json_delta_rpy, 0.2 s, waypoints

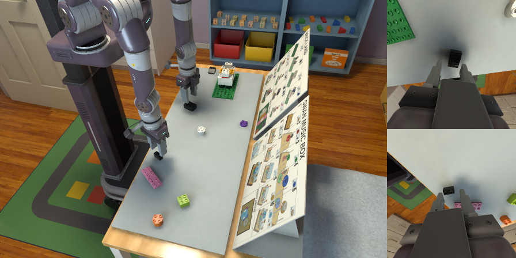R 302 -318 67, 1 0 -100, 89 -46 0, 40. L 326 -12 69, -1 1 -100, -36 -93 0, 46. Base. Camera 674 -967 873, -24 67 -70, 96 28 -6

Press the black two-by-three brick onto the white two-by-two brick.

{"right": {"position": {"x": -0.2, "y": 1.7, "z": -0.3}}, "left": {"position": {"x": 0.4, "y": 1.2, "z": -0.1}}, "base": {"forward": 0.0, "left": 0.1, "turn_left": 0.0}}
